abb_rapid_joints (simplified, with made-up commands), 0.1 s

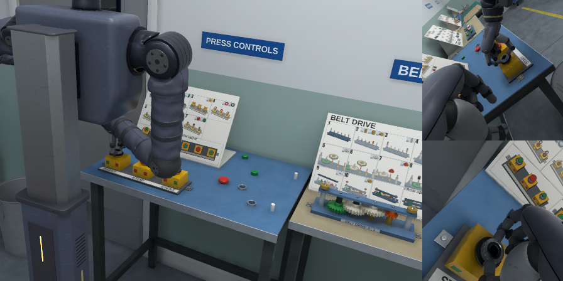R joints 8 0 -67 104 -26 -90 62, 335 92 59, 0 0 -100, 100 4 0, 16, tips 17 25 107, 17 67 108, 7 45 63, -10 43 56, -22 41 51. L joints 32 72 -48 86 129 -81 -102, 398 359 171, -5 -26 -97, 16 95 -26, 19, tips 15 -23 125, 15 -70 125, 6 -43 74, -10 -41 66, -22 -39 59. Torso joints 789. Camera -843 -676 700, 88 30 -38, 36 -93 8
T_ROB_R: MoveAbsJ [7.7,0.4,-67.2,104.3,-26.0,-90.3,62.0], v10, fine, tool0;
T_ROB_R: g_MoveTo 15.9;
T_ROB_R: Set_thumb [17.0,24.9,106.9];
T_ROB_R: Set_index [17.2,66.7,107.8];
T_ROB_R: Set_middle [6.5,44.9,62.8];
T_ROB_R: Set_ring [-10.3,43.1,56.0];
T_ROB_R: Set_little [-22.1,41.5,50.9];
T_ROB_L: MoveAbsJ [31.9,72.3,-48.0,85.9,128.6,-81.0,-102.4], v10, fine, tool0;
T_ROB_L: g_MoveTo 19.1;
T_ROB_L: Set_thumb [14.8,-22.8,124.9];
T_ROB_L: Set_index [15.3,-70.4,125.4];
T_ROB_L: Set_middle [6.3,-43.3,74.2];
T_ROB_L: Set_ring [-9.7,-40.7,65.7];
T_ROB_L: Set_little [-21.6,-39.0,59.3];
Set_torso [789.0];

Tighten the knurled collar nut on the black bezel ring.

T_ROB_R: MoveAbsJ [7.7,0.3,-67.2,104.3,-26.0,-90.5,61.9], v20, fine, tool0;
T_ROB_R: g_MoveTo 1.4;
T_ROB_R: Set_thumb [17.9,28.0,104.9];
T_ROB_R: Set_index [18.2,62.7,106.8];
T_ROB_R: Set_middle [6.5,44.9,63.6];
T_ROB_R: Set_ring [-10.5,43.4,56.2];
T_ROB_R: Set_little [-21.1,41.5,51.8];
T_ROB_L: MoveAbsJ [31.9,72.2,-48.0,85.8,128.6,-81.0,-102.4], v10, fine, tool0;
T_ROB_L: g_MoveTo 19.2;
T_ROB_L: Set_thumb [14.9,-22.9,125.0];
T_ROB_L: Set_index [15.2,-69.8,125.4];
T_ROB_L: Set_middle [6.2,-43.4,74.4];
T_ROB_L: Set_ring [-9.7,-40.5,65.1];
T_ROB_L: Set_little [-21.3,-39.2,58.6];
